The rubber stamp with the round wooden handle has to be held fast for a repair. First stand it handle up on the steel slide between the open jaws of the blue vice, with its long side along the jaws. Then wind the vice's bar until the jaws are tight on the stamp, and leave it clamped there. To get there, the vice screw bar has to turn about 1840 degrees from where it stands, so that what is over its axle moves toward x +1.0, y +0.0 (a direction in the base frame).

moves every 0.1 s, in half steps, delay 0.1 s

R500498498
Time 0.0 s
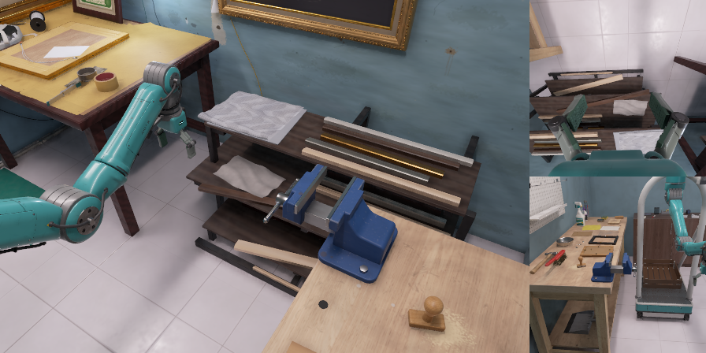C542 R431673476500600500415500552096

R509494493502500498500
R526490486503498496500
R553484475505496493500
R576474464507496489468
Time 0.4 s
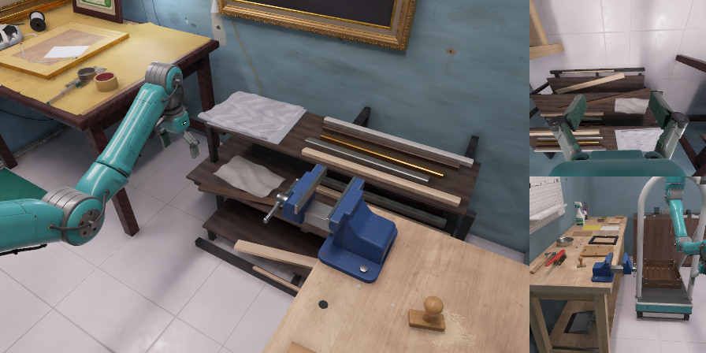C542 R436672474502600502414501551096

R591466456508496487500
R591458456508496485500
R591454456506496485500
R589450456506496485500
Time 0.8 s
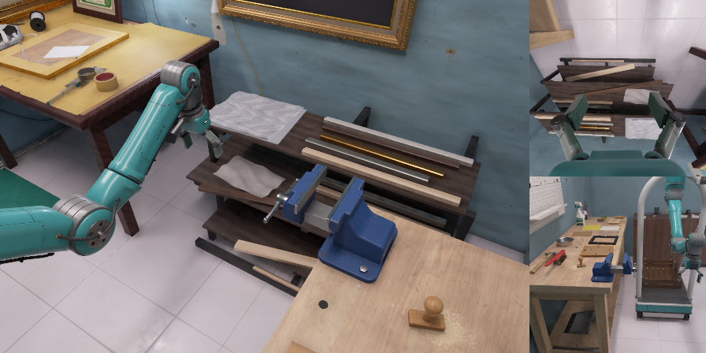C542 R455665465512599508413506549088

R589446454506498485500
R587444454504498483500
R583444453502498484500
R580446451500498486500
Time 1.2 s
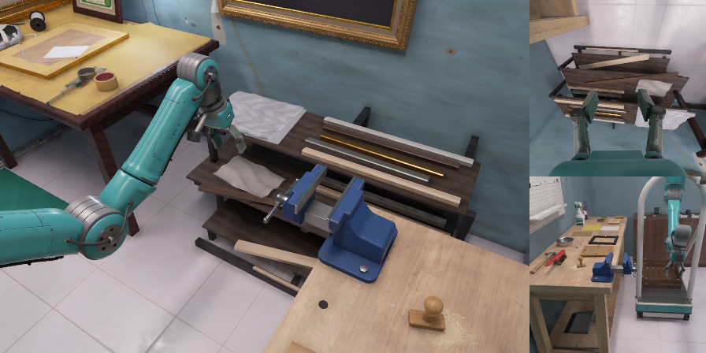C542 R474653456522597512413514547064

R580444449500498486500
R580442447498498484500
R580444445498498484500
R577444444496500486500
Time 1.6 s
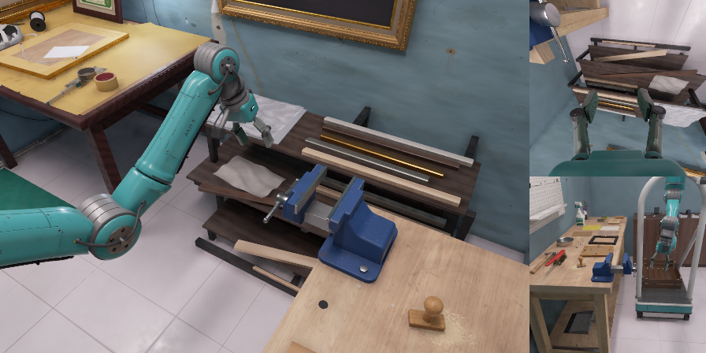C542 R495640443534593512414525545064

R577446440496500488500
R575446438494500489500
R574448436493500489500
R572450434493500489500
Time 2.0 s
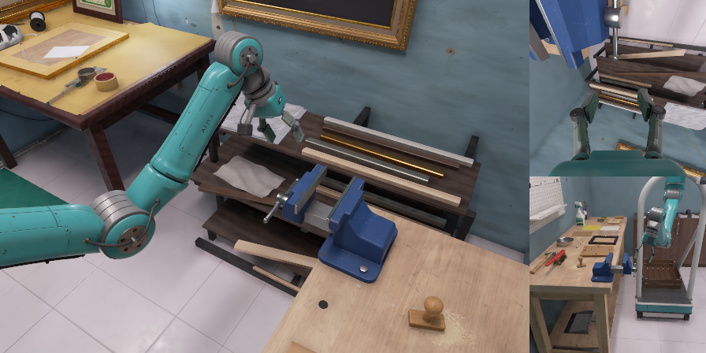C542 R510630432540591509416532544064

R572454430491500489500
R571456426489500491500
R571462422489500493500
R570466418487500494500
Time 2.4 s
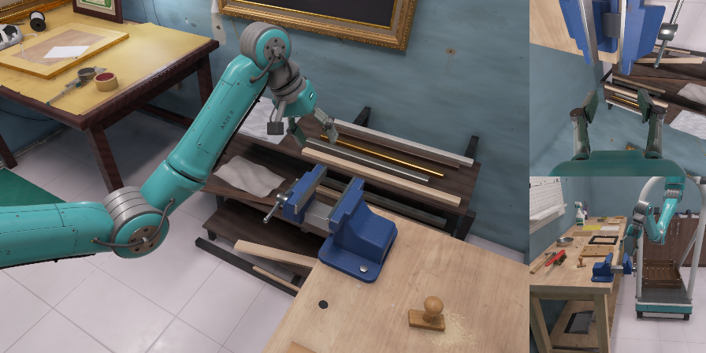C542 R526621417546589503418541541064

R566474417485500496500
R564480415483498496500
R563490411482498498500
R561496409482500502500
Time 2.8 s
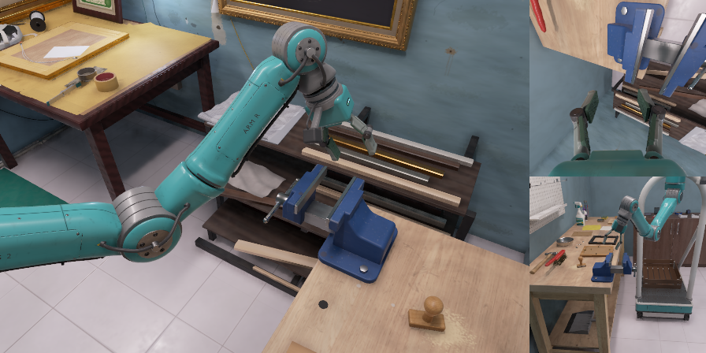C542 R541617398548587493419547535064

R556506406482500504500
R550516407481498507500
R544528407481498509500
R540538408481498511500
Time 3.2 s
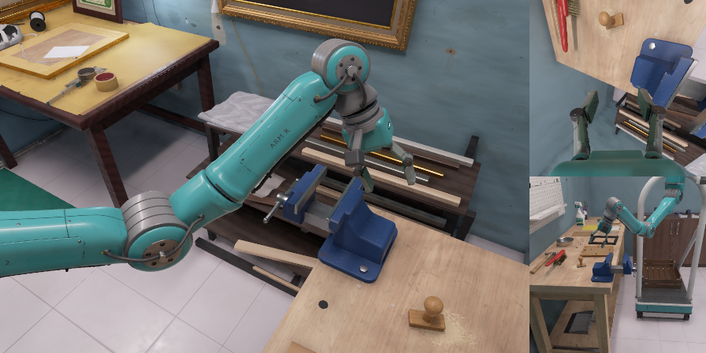C542 R554619378544588481417548527064

R535546409482498514500
R527554412482498516500
R520558419484496516500
R513556428486496514500
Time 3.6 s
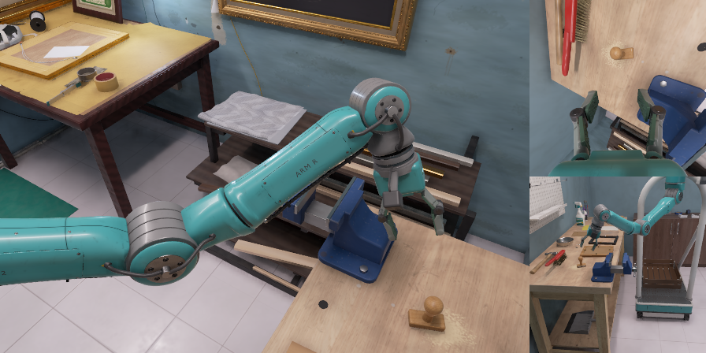C542 R562631359534589470411541520064

R505544443487498512500
R501532464491498509500
R499516480
R499506490
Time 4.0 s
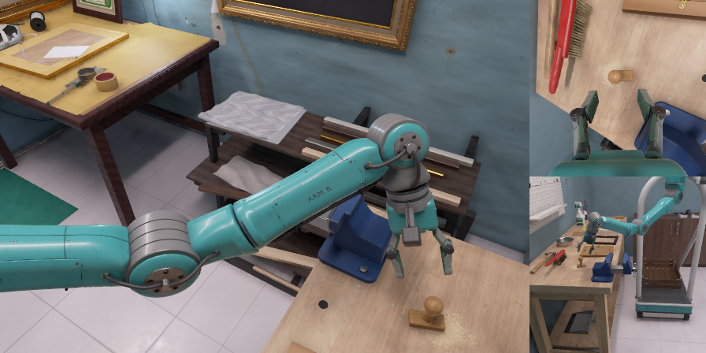C542 R563641348527589463407534515064

R498500496500500500500
hold
hold
hold
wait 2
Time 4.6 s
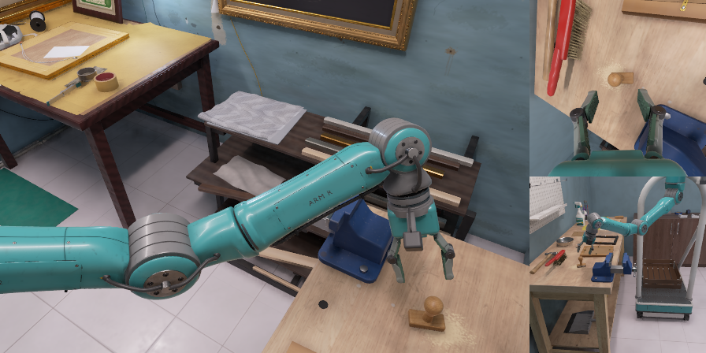C542 R563641347527589463407534515064

R494494501
hold
R496494499
hold
hold
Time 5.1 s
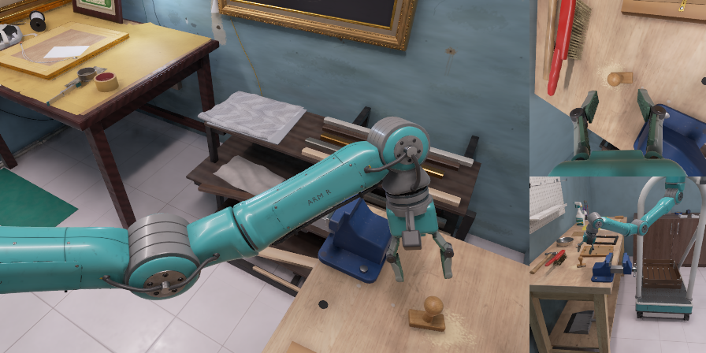C542 R563641347527589463407534515064

R501506496
R505518489
R512532480500502500500
R515542474500504500500
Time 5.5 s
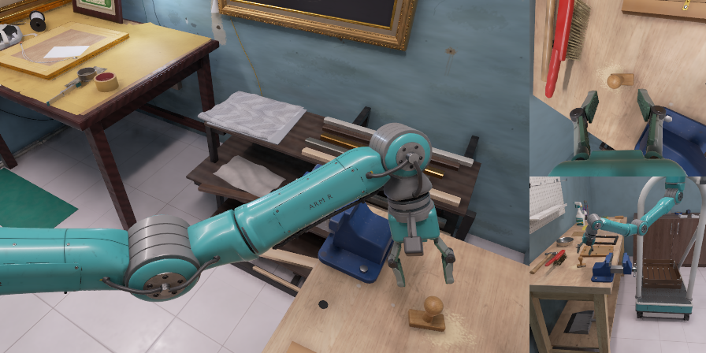C542 R564644346527589463407534515064

R518546469
R516544472500502498500
R512532480500502498500
R506522487
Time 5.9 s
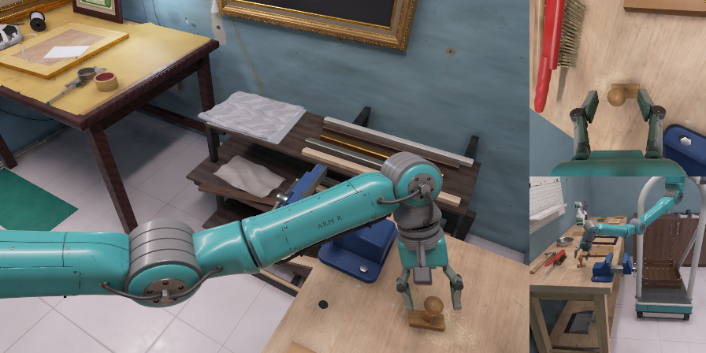C542 R568654340526589462408534517064

R503508492
hold
hold
R496498499500500500460
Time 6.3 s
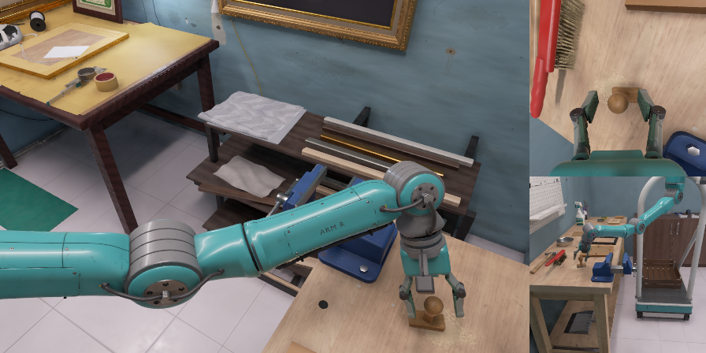C542 R569657339526589462408535518064

R496498499500500500460
R498496500500500500460
R498496500
R496496501500500500460
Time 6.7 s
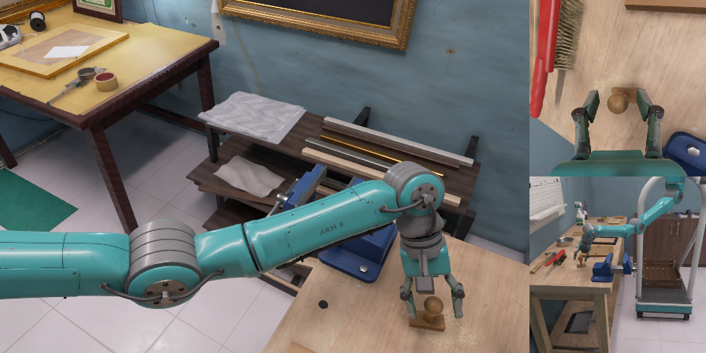C542 R569657339526589462408534517055

R496496499500500500460
R498496498500500500470
hold
hold
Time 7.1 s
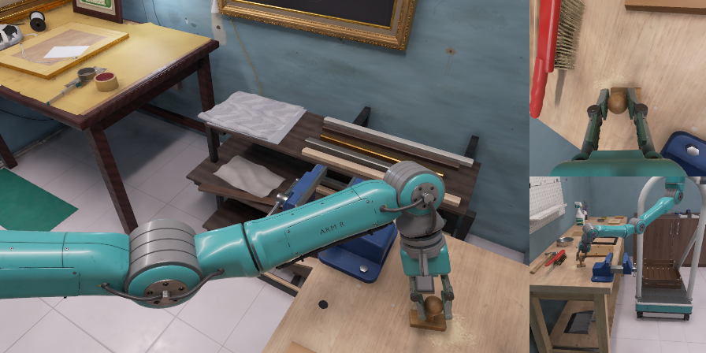C542 R569657339526589462408534517028

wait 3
R498498498
hold
hold
R497482504500496500500
R496462513500490500500
R492436529502480500500
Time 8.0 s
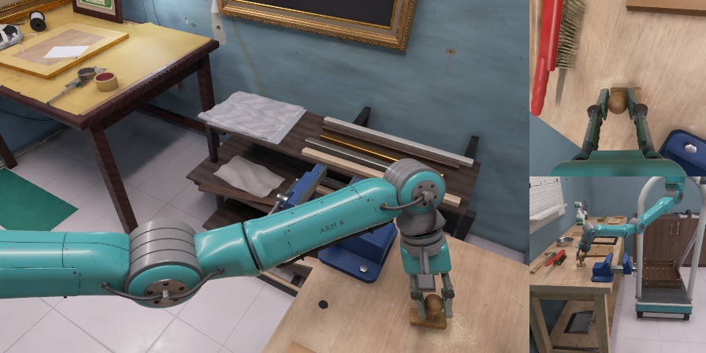C542 R569654339526589463407534515028

R483420541502472500500
R476418549500468500500
R471426554500466502500
R467436557502466502500
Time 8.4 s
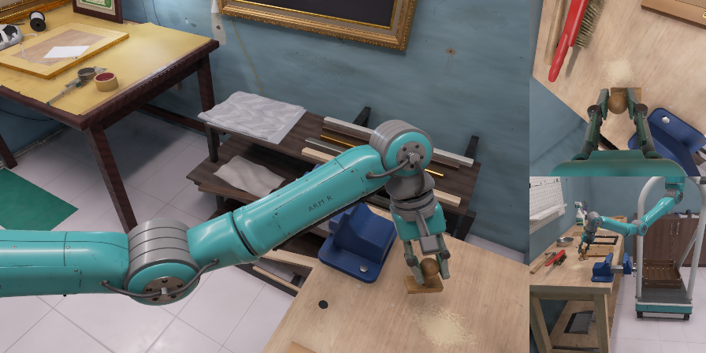C542 R566639349534589470406534496028

R463444557502466500500
R459454560500466500500
R457460560500466500500
R455468560500466500500
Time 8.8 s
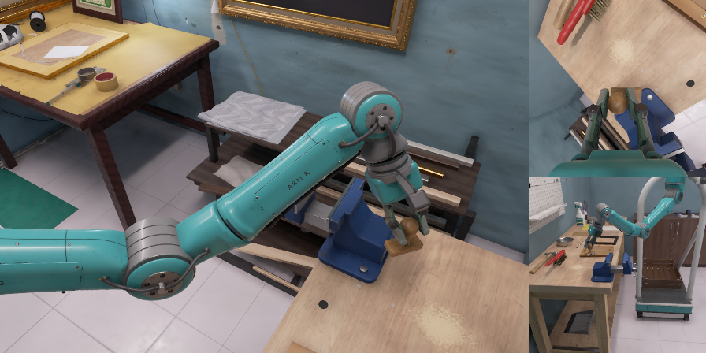C542 R558628362540589480410534472028

R453474559500466500500
R452480563500466500500
R449484561500466500500
R448488563500466500500
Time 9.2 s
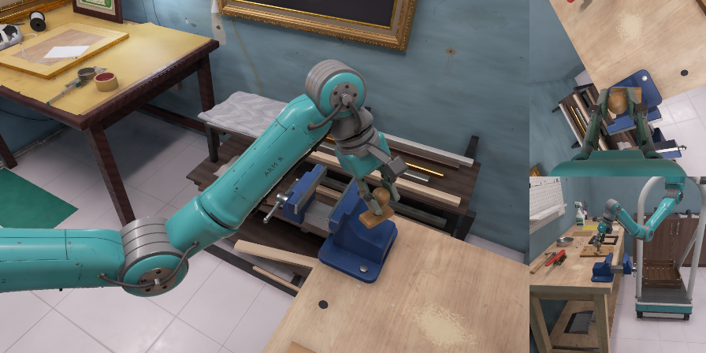C542 R548623375544589491421534449028

R445492562500466500500
R443494562502466498500
R443494558502466498500
R446496553500468498500
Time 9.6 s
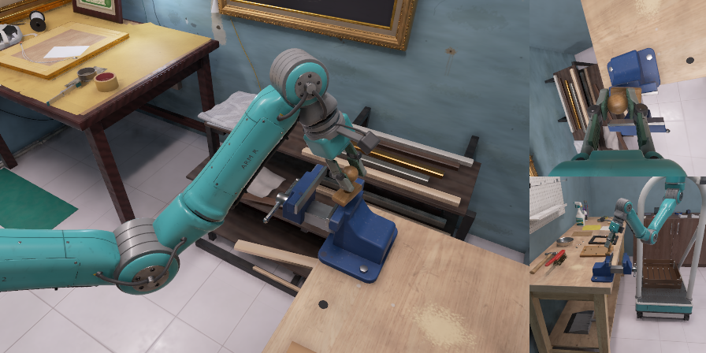C542 R536622389546589503437535431028

R451496545500472498500
R464496533500480500500
R476496519500488500500
R487498510500494500500
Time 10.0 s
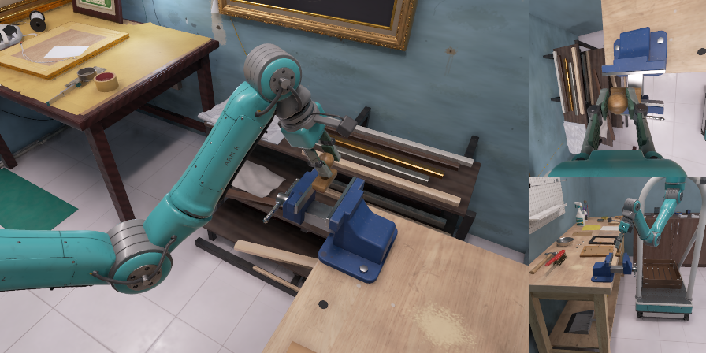C542 R527621398546588511451536420028

R492498503500496500500
hold
hold
hold
R501504496
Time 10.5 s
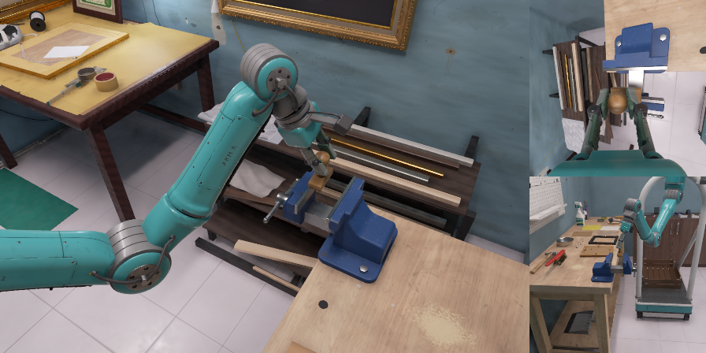C542 R526622399546588512453536419028

R505514493
R507530489498502502500
R507540489
R505546493
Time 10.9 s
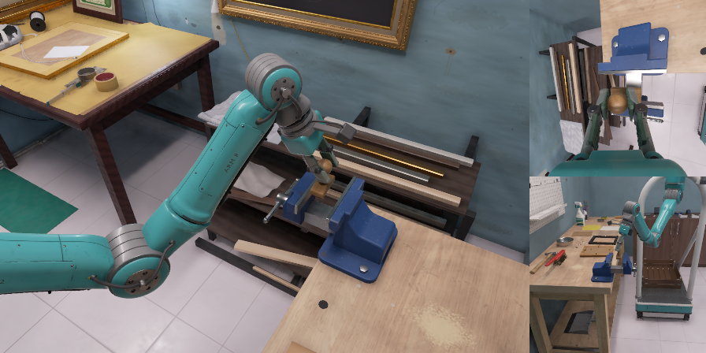C542 R527627397545589511452534419028

R501548496
R500548498500500500500
R498544498
R498528498
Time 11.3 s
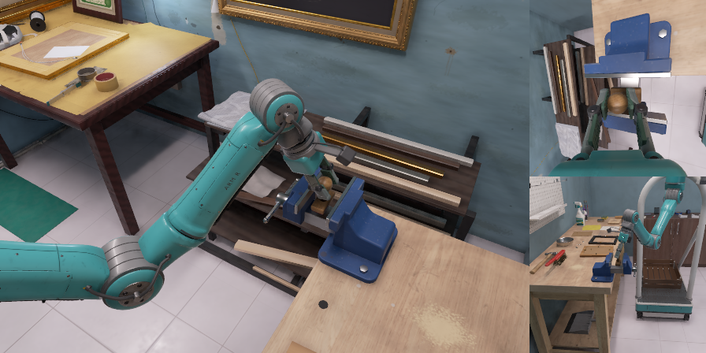C542 R528639397545589511452534419028

R498514498500500500527
hold
hold
hold
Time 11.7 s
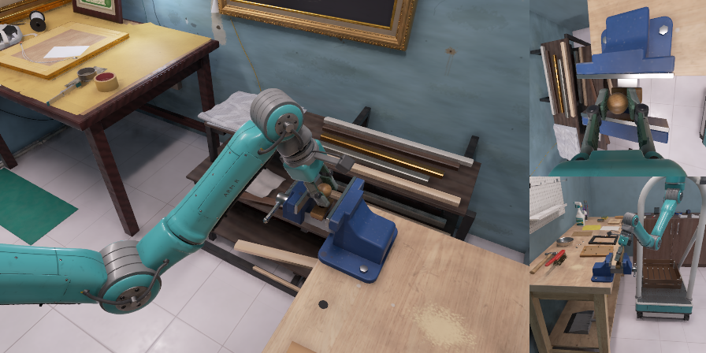C542 R528641397544589511452534419044

hold
hold
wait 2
R496480501498500496500
R494460501495504491500
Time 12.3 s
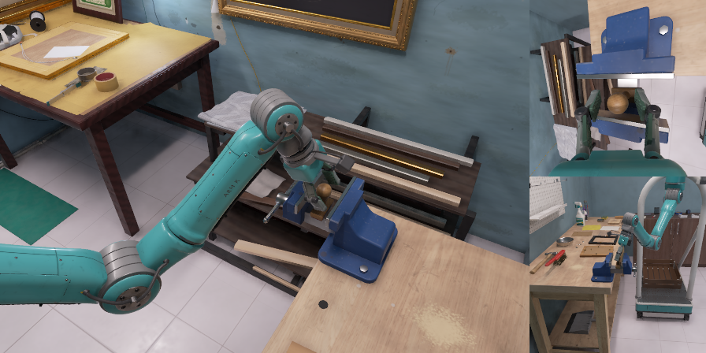C542 R528641397545589511452534419055

R487438508490508483500
R478430515485510478500
R467446522484512474500
R457472530484512472460
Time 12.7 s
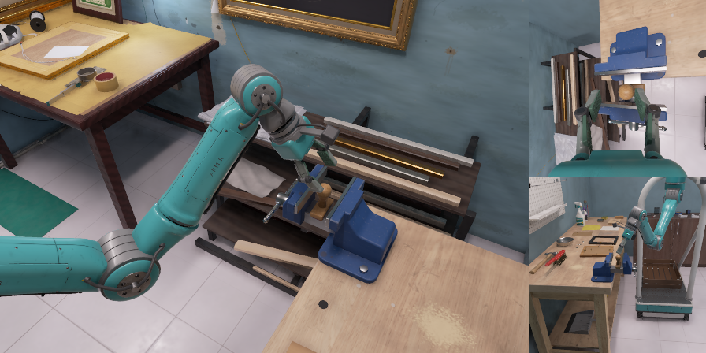C542 R525628399557582501452534419055

R452492534482512470460
R452502536482512470460
R452508536482512472500
R452512536483514474460
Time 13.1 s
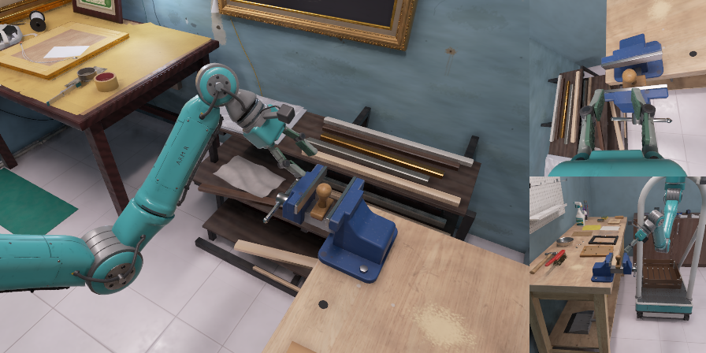C542 R515627407573567486452534419036

R458516534483516474473
R465518529482516472500
R471522526482514472500
R475526523482512472500
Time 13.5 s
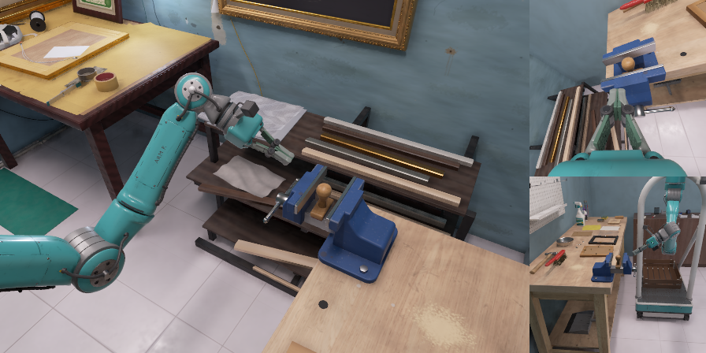C542 R506631414582549469450534420000

R481530521482510472500
R486532518484508470500
R492538515484508470500
R498542512482510472500
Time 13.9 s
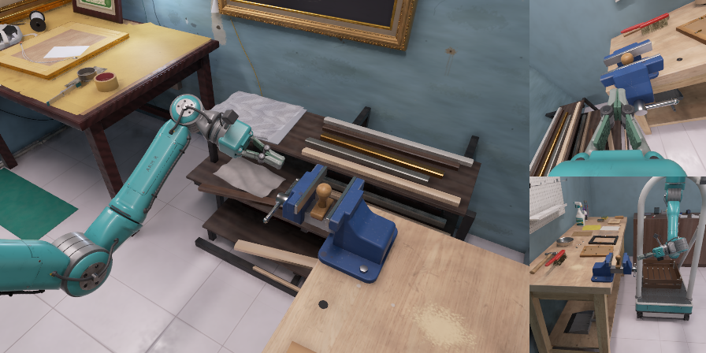C542 R503639419587522457451534420000

R498542512484508474500
R497538508487508477500
R499526504490506483500
R500514502493504489500
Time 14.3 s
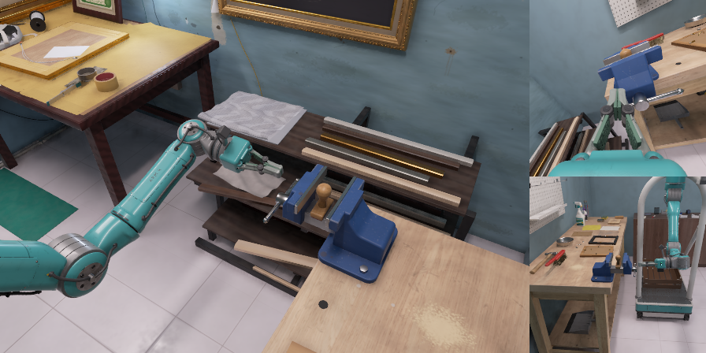C542 R502648422587504450452534419000

R500506500
R500502500500502498500
hold
hold
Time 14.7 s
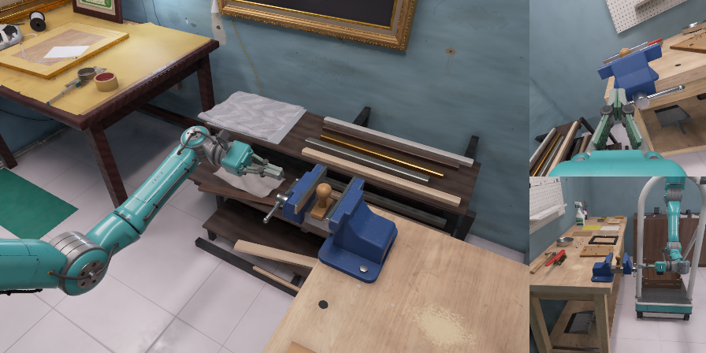C542 R503649422586499449452534419000

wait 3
R500498498
hold
R499498496
hold
hold
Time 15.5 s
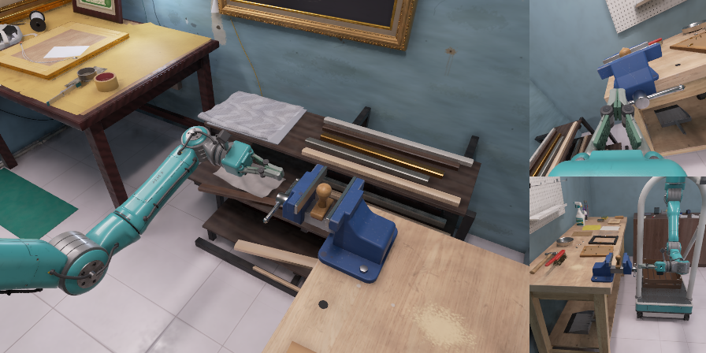C542 R503649422586500449452534419000

R509496493
R520496485
R530500482
R535506487
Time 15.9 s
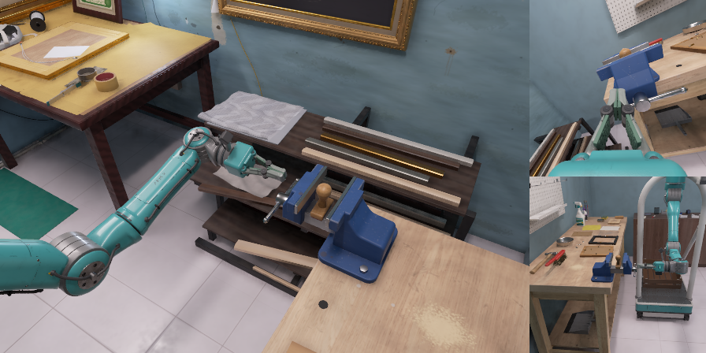C542 R505649420586500449452534419000

R528518500
R518532512
R507554511
R500572500
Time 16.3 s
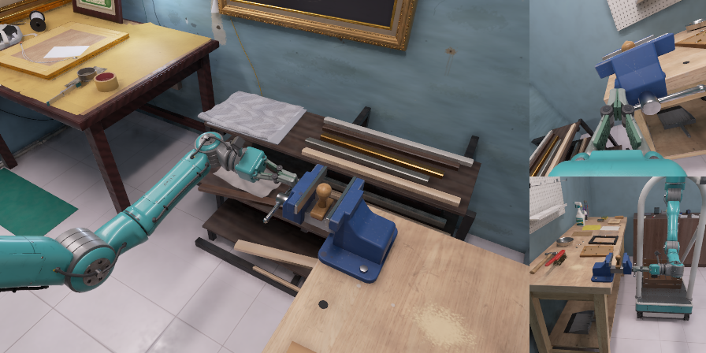C542 R511654421586500449452534419000

R487586476
R471582447
R456548423
R448510410
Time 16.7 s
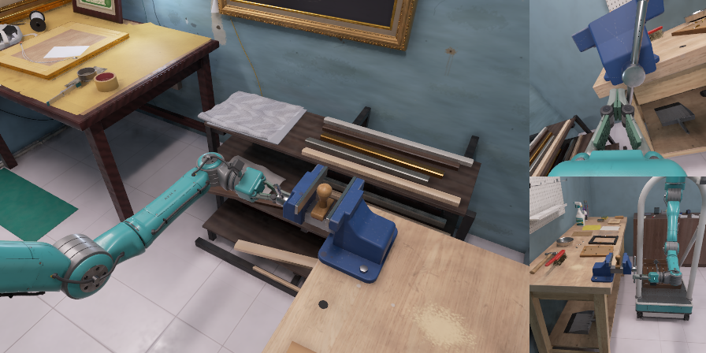C542 R509669416586499449452534419000

R450470414
R464426438
R486402474
R507394507
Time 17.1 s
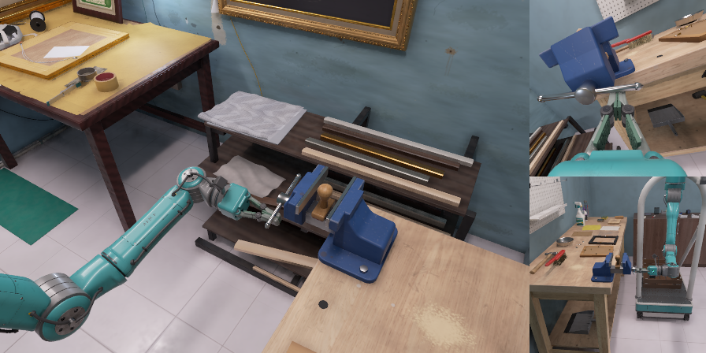C542 R500662400586501450452533419000

R530412545
R543446569
R549490580
R549528580
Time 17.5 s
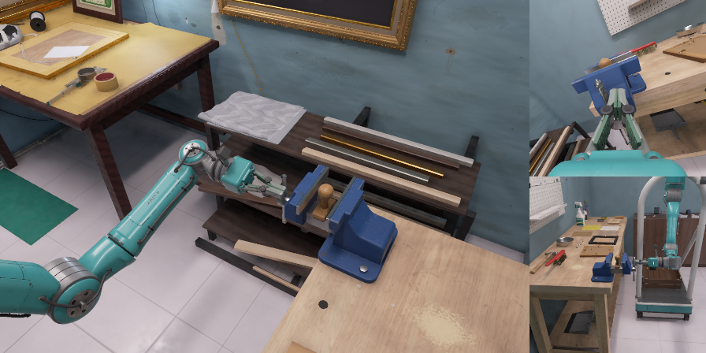C542 R505648408585500448451533419000

R533570554
R515592522
R492602485
R471592451
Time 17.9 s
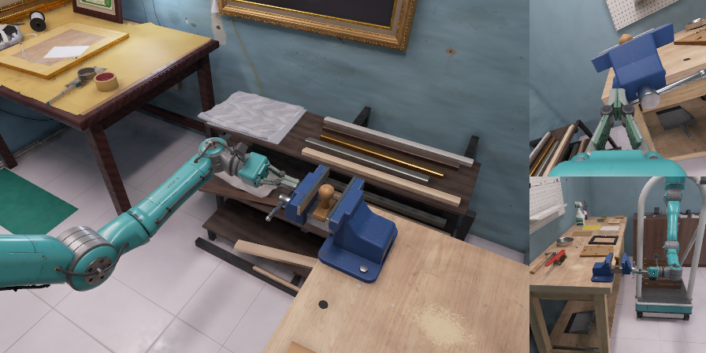C542 R513659420585498448451534420000

R456554425
R448514412
R448474412
R461434430
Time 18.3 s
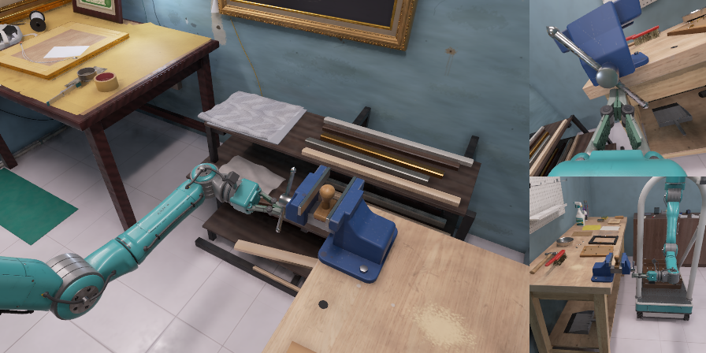C542 R506670408586499450453534419000

R484406470
R504396503
R527412541
R543448567
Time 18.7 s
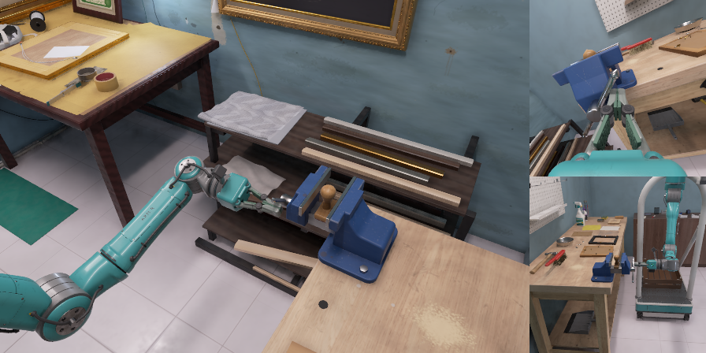C542 R502653401586500449452534419000

R550490578
R551526580
R535570554
R515594524
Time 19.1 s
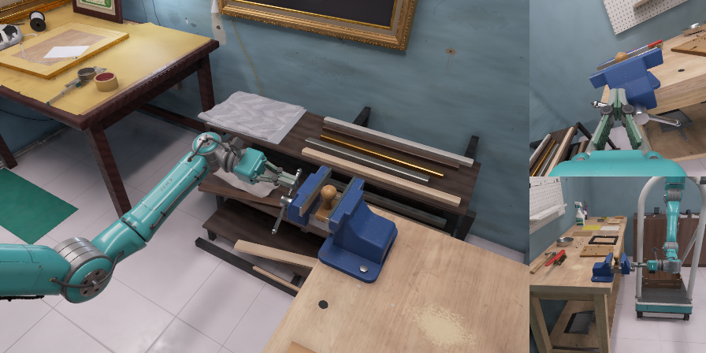C542 R513652418585499448451534420000

R492602485
R471592451
R456556425
R448518412
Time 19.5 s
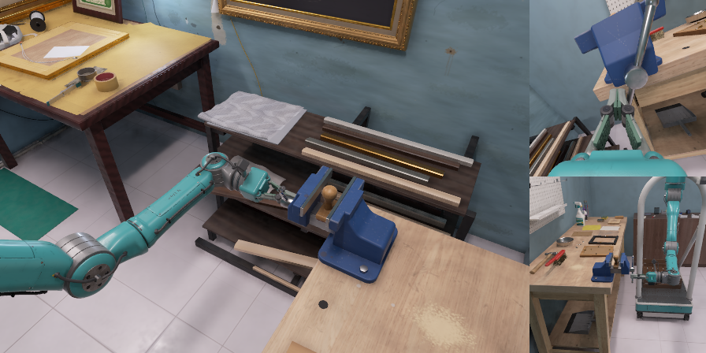C542 R511669414586499449453534419000

R448478410
R458436427
R484408468
R504396501
